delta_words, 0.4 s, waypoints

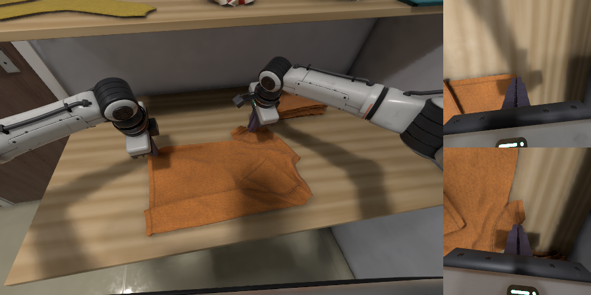R 109 486 477, -6 96 28, -23 -29 93, 3. L -211 465 355, -7 96 27, -25 -28 93, 3. Base. Head -3 52. Camera 1293, 0 78 62, 100 0 0

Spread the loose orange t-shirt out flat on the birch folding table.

R up 2 near 1 tipaway 3 cw 1 tipleft 1 close 3 L left 7 up 1 away 9 tipaway 3 cw 1 tipleft 1 close 2 B500500500 E502501
